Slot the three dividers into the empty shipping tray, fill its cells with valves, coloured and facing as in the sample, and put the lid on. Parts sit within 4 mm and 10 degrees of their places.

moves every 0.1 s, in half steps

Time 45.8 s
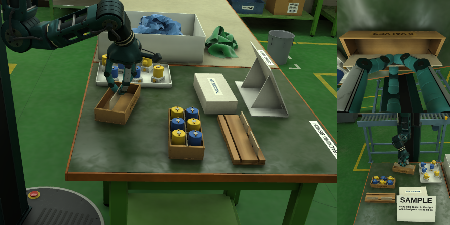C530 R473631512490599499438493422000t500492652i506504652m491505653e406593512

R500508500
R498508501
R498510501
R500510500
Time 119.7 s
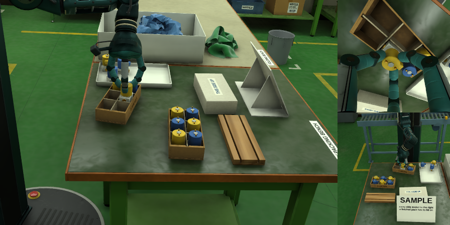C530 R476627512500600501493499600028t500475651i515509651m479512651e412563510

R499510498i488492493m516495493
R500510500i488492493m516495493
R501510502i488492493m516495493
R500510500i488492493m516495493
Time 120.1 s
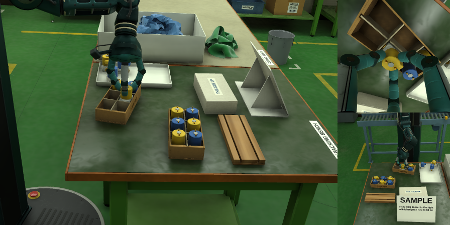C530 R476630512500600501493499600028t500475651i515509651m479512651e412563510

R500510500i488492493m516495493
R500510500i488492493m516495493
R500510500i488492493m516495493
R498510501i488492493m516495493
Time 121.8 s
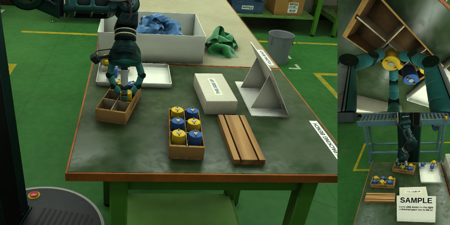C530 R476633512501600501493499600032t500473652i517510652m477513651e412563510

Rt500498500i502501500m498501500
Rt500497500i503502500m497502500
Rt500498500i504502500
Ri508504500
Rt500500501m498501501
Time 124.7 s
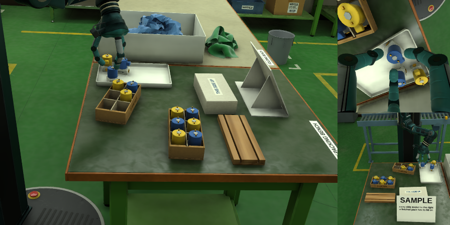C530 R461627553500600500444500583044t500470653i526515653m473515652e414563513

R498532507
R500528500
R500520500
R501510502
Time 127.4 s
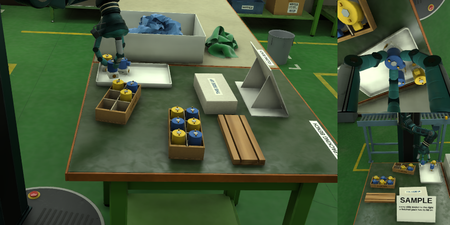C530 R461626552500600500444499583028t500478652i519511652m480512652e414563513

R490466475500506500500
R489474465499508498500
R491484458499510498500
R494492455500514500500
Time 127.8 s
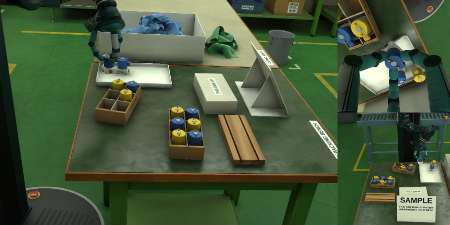C530 R459620545501600500449500586028t500478652i519511652m480512652e411563507

R496496454500518500500
R496498454500520500500
R497496456500520500500
R497496453500522500500
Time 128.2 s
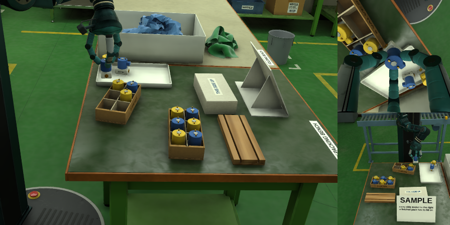C530 R458619536500600501462499592028t500478652i519511652m480512652e406563503

R499496454500522500500
R499498454498522501500
R499496454497522500500
R500498453499520498500
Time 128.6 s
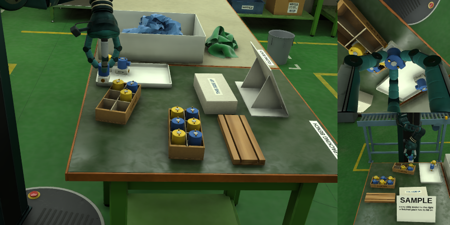C530 R458619525500600501478500598028t500478652i519511652m480512652e402562502

R508500457500516500500
R518500459500514500500
R526502463500512500500
R534504469499510498500
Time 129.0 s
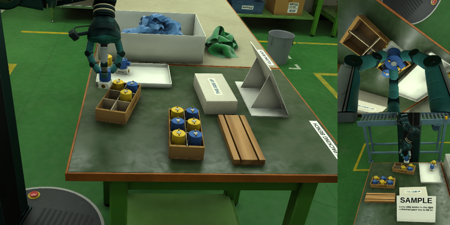C530 R461619516500600501489499599028t500478652i519511652m480512652e400562504

R531506477499508498500
R523508484
R512510490500502500500
R503512497
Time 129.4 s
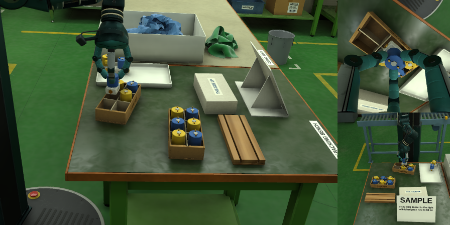C530 R467621513500600501493499600028t500478652i519511652m480512652e403562507

R500508500
hold
R500500500
hold
hold
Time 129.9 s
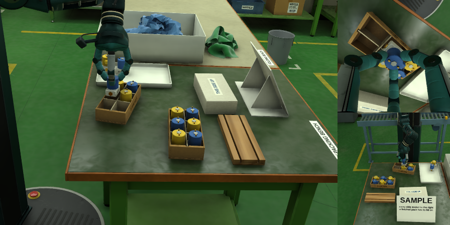C530 R467622513500600501493499600028t500478652i519511652m480512652e403563507

R498500501
R500500503
R500502503
R500504500
R500506500
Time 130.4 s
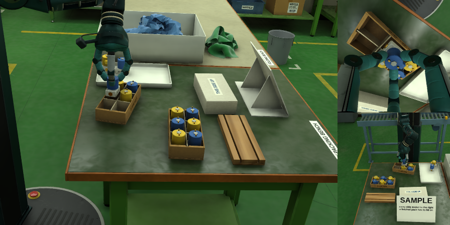C530 R466623513500600501493499600028t500478652i519511652m480512652e403563507

R500506500
R498508501
R498508501
R498508501
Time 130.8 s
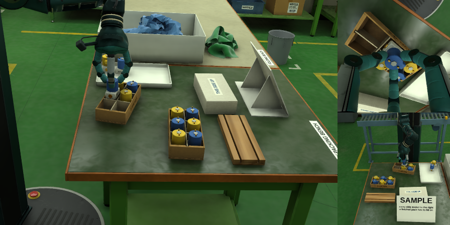C530 R466625513500600501493499600028t500478652i519511652m480512652e403563507

R501508502
R501508502
R500508500
R500510500
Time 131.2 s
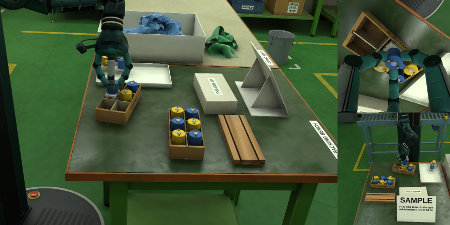C530 R466627513500600501493499600028t500478652i519511652m480512652e404563507

R500510500
R500510500
R500512500
R500512500
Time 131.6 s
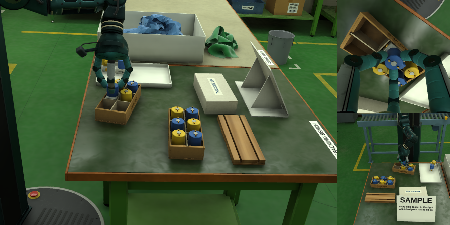C530 R466629513500600501493499600028t500478652i519511652m480512652e404563507

R500510500
R502508499
R502510499
R500508500
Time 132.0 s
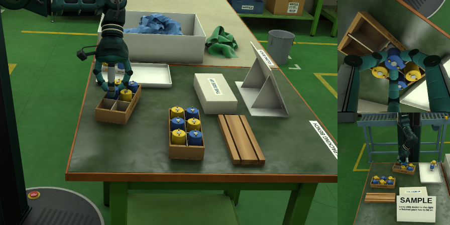C530 R466632513500600501493499600028t500478652i519511652m480512652e404563507

R500504500
R500502500
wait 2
Rt500508497i489494495m511494495
Rt500502499i497498499m503498499
Rt500499500i501500500m499500500
Rt500499500i501501500m499501500
Rt500498500i501501500m499501500
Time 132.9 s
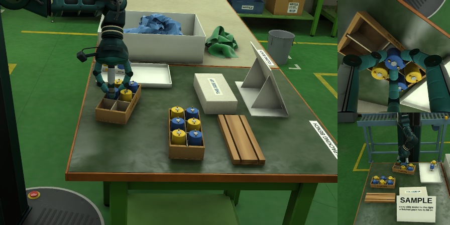C530 R466632513500600501493499600033t500476652i521512652m478513652e404563507

Rt500498500i502501500m498501500
Rt500498500
hold
Rt500498500i502501500
hold
hold
Rt500499500
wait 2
R500494500
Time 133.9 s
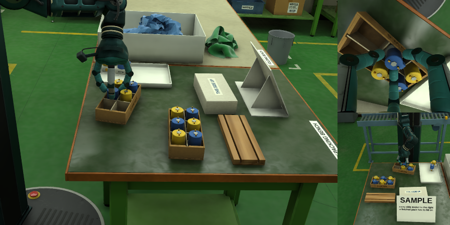C530 R466632513500600501493499600039t500472652i524514652m476514652e404563507

R500488500
R500480500
R498474501
R499466506499502498500
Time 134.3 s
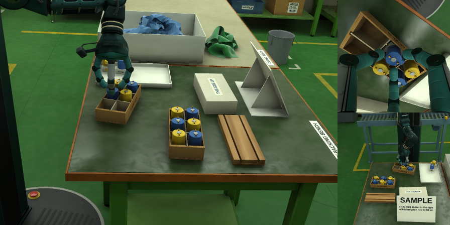C530 R466628513501600501493499600039t500472652i524514652m476514652e404563507

R499462511499502496500
R499466521501506494500
R500474531502508493500
R502482537502512490500
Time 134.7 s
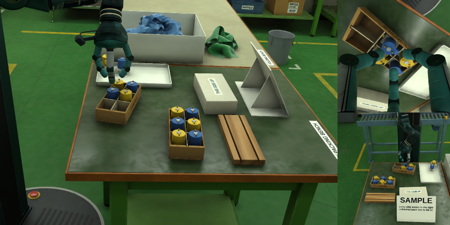C530 R466621518505600501497499600039t500472652i524514652m476514652e404563506

R502490540504516486500
R500496541510520481500
R499500543515522480500
R498502541517524480500
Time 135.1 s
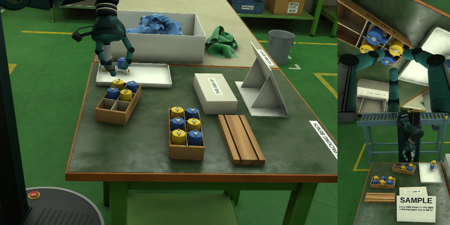C530 R467620527518598505511493599039t500472652i524514652m476514652e404562504

R496502539519526482500
R498502538520528486500
R499502537522528489500
R501502536523530494500
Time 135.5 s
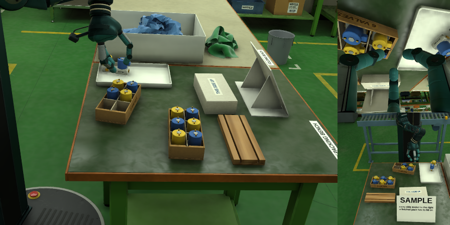C530 R467620535532594514529476593039t500472652i524514652m476514652e403562502

R498502535523530496500
R499500537523530499500
R499500537523530502500
R501502536521530506500
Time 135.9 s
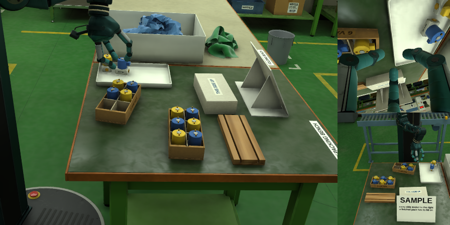C530 R467620544537590521549462579039t500472652i524514652m476514652e404562503

R502504537522528508500
R502502537520528509500
R500502534520530512500
R500502534519530513500
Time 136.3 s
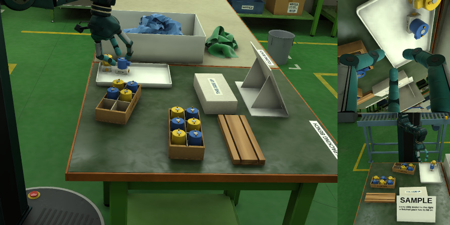C530 R467621552536589527567455559039t500472652i524514652m476514652e406563505

R501502536517530514500
R501504533516530516500
R501502533513530515500
R501502533510532518500
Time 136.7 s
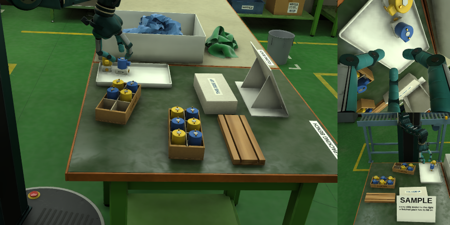C530 R467622559533590529583458537039t500472652i524514652m476514652e410563509

R501502533508532519500
R501504530507530520500
R501504530504530520500
R503504532499530521500
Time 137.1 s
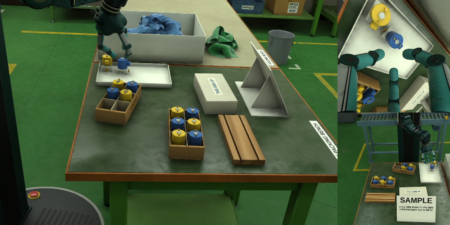C530 R467622566526593525594470514039t500472652i524514652m476514652e417563513

R503504532495528522500
R503506529492524522500
R503510526489522522500
R503522519484516521500
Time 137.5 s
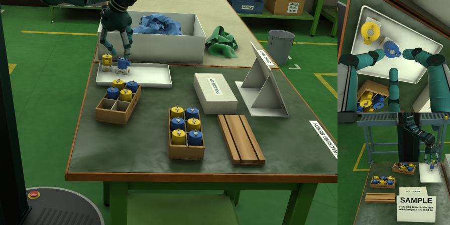C530 R467624572514598515599486496039t500472652i524514652m476514652e425562521

R502530512479510522500
R502530506481506518500
R501526502486502514500
R500520500491500508500
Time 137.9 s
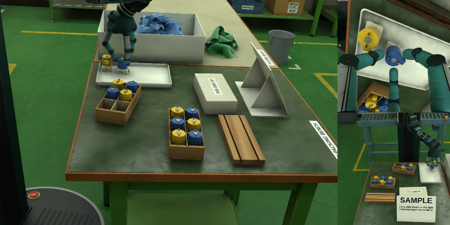C530 R467631573501600501600499492039t500472652i524514652m476514652e435558529

R500514500
R499508498
hold
hold
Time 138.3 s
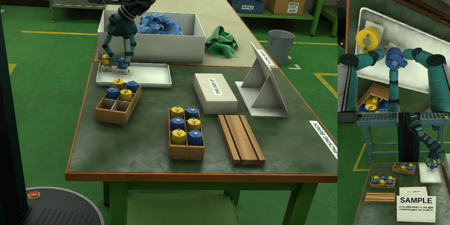C530 R467633573500600500600500492039t500472652i524514652m476514652e436557530

R501500502t500501499i498499499m502499499
R501500504t500505498i493496497m507496497
Rt500504500i496498500m504498500
hold
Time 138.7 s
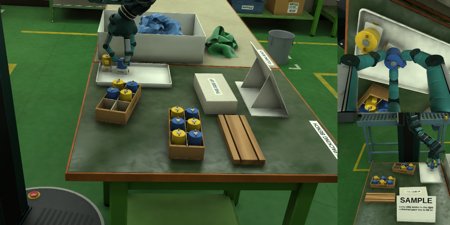C530 R467633573500600500600500492032t500475652i521512652m479512652e436557531

Rt500499500
Rt500504498i493496496m507496496
Rt500509496i487492493m513492493
Rt500510496i486492493m514492493
hold
Rm512493494
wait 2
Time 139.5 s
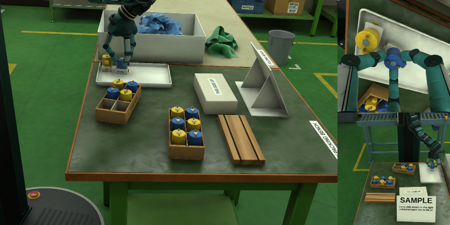C530 R467633573500600500600500492029t500476651i519511651m481511651e436557531

R502490499
R502482499502500499500
R502478499506500495500
R502474499512500490500
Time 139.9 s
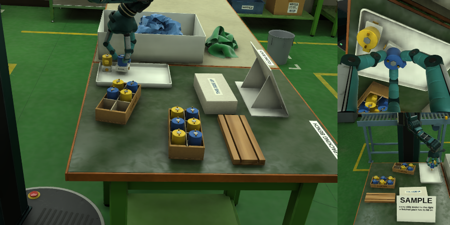C530 R467630573502600502600498492029t500476651i519511651m481511651e435558529

R502466493517498483500
R503462487522494479500
R503462479524490475500
R504464473521488472500
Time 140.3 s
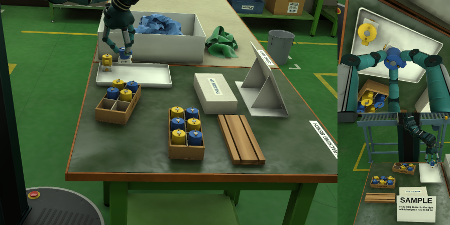C530 R469622571516597518599485495028t500476651i519511651m481511651e425562520

R506468469517484473500
R507472465510482474500
R506476461505482475500
R504480461502480475500
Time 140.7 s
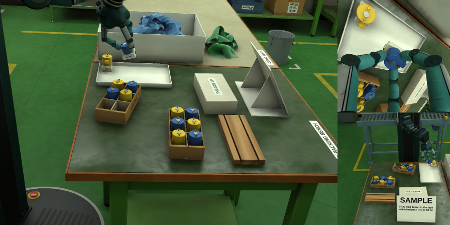C530 R470615564531590529594466505028t500476651i519511651m481511651e414563511

R504488458495478475500
R506498454489476478500
R504500452485474479500
R506498454482474481500
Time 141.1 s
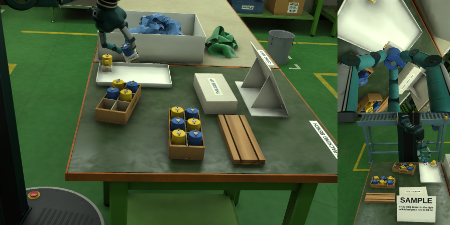C530 R472614554541586531584451524028t500476651i519511651m481511651e407563507

R505498456479474484500
R505500456477474485500
R504498458476474486500
R503496456476474486500
